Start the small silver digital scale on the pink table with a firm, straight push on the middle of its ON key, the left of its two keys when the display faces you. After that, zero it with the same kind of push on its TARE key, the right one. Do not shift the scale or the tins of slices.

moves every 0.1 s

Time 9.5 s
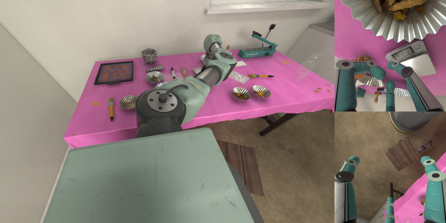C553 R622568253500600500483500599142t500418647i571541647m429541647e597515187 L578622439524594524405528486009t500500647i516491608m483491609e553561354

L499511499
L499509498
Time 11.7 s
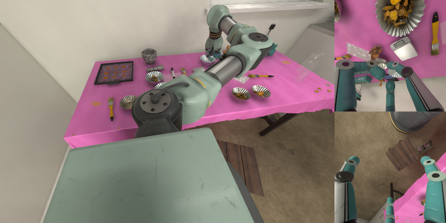C553 R622568253500600500483500599142t500418647i571541647m429541647e597515187 L571589426524594525405528486009t500500647i516491608m483491609e565541343

L491483483
hold
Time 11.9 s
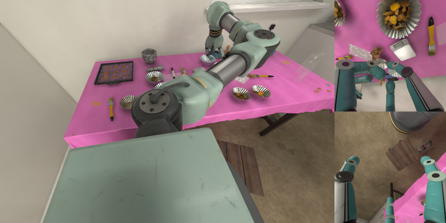C553 R622568253500600500483500599142t500418647i571541647m429541647e597515187 L570587424524594525405528486009t500500647i516491608m483491609e566539341

hold
hold
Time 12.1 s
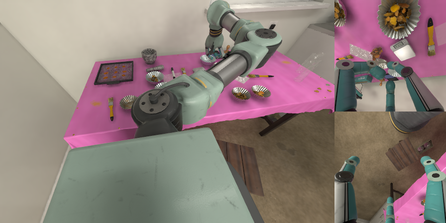C553 R622568253500600500483500599142t500418647i571541647m429541647e597515187 L570586423524594524405528486009t500500647i516491608m483491609e567538340

hold
hold
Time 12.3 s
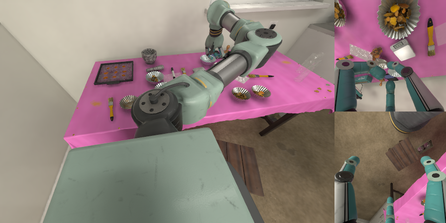C553 R622568253500600500483500599142t500418647i571541647m429541647e597515187 L570586423524594524405528486009t500500647i516491608m483491609e567538340

hold
hold
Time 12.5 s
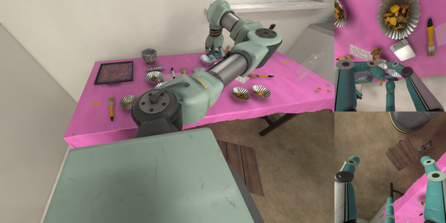C553 R622568253500600500483500599142t500418647i571541647m429541647e597515187 L570586423524594524405528486009t500500647i516491608m483491609e567538340

hold
hold
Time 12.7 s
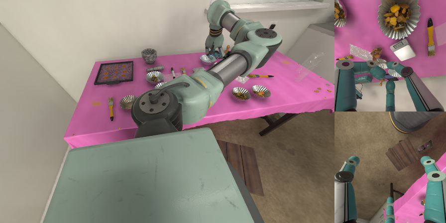C553 R622568253500600500483500599142t500418647i571541647m429541647e597515187 L570586423524594524405528486009t500500647i516491608m483491609e567538340

hold
L498498499
done
